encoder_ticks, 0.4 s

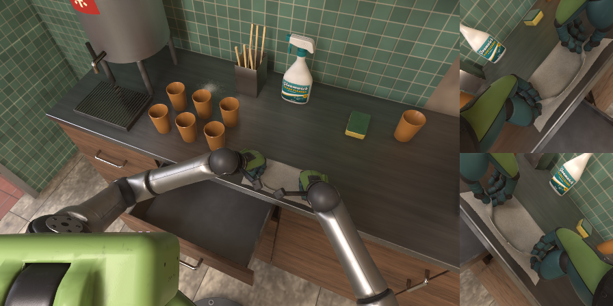R joints 45 31 -53 104 37 -72 27, 555 -70 914, 1 0 -100, 87 49 1, 1, tips 17 44 119, 21 58 123, 4 62 123, -12 61 122, -28 64 109. L joints 35 27 -45 112 22 -86 40, 530 91 914, 0 0 -100, -98 19 0, 0, tips 17 -46 119, 21 -59 123, 4 -62 124, -12 -63 121, -28 -65 109. Camera 109 -160 1771, 44 36 -82, 55 -83 -7
2557,2397,1440,3234,2474,1224,2354,1,17,44,119,21,58,123,4,62,123,-12,61,122,-28,64,109,2447,2352,1537,3319,2299,1066,2503,0,17,-46,119,21,-59,123,4,-62,124,-12,-63,121,-28,-65,109

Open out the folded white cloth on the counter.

2560,2389,1438,3220,2473,1228,2350,0,17,51,118,20,51,122,4,59,123,-12,58,122,-28,59,109,2451,2347,1536,3304,2298,1074,2498,0,17,-51,118,21,-54,122,4,-59,123,-12,-59,121,-28,-62,109
